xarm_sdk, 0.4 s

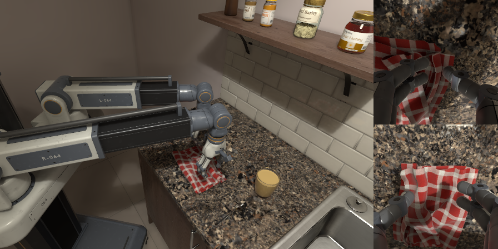R 643 112 77, -2 -2 -100, -69 -72 2, 56, tips 0 -38 146, 12 36 146, -12 36 147. L 583 287 60, 2 1 -100, 77 64 2, 18, tips 0 18 145, 12 -17 147, -12 -17 146. Camera 646 -485 744, -14 78 -61, 98 19 2
right.set_servo_cartesian([642.6, 111.7, 77.4, 178.6, 0.0, -43.9])
right.set_gripper_position(380)
right.move_thumb(0.0, -37.5, 146.2)
right.move_index(11.5, 35.8, 146.1)
right.move_middle(-11.5, 36.1, 146.8)
left.set_servo_cartesian([582.7, 287.1, 59.5, 178.9, 0.1, 130.1])
left.set_gripper_position(120)
left.move_thumb(0.0, 17.9, 145.1)
left.move_index(11.5, -16.6, 146.5)
left.move_middle(-11.5, -17.5, 146.2)

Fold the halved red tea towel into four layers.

right.set_servo_cartesian([642.8, 112.1, 82.7, 178.6, 0.0, -43.9])
right.set_gripper_position(382)
right.move_thumb(0.0, -37.2, 146.2)
right.move_index(11.5, 35.9, 146.1)
right.move_middle(-11.5, 36.2, 146.9)
left.set_servo_cartesian([585.2, 290.2, 68.8, 181.3, 0.5, 130.1])
left.set_gripper_position(123)
left.move_thumb(0.0, 17.7, 145.1)
left.move_index(11.5, -16.6, 145.9)
left.move_middle(-11.5, -17.5, 146.1)
